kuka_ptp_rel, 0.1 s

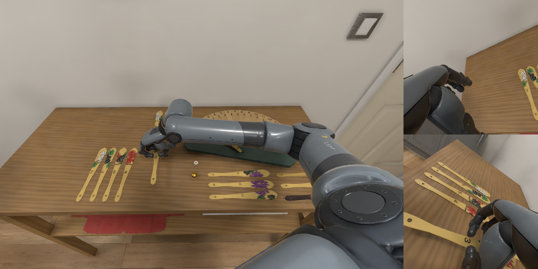R joints 44 50 -54 110 63 -56 7, 556 -50 43, -4 1 -100, 57 82 -2, 6, tips 17 30 108, 25 60 109, 6 44 68, -13 41 61. L joints 24 61 7 129 60 -102 37, 516 319 295, 0 0 -100, -100 0 0, 96, tips 17 13 122, 29 -106 123, 6 -107 125, -18 -107 121. Torso joints 633. Base. Head -25 46. Camera 123 -34 569, 63 -29 -72, -42 -91 0

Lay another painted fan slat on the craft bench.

R: PTP_REL {A1 0.07, A2 -1.86, A3 -0.78, A4 -0.69, A5 -2.21, A6 0.20, A7 1.92}
R: GRIP(2.6)
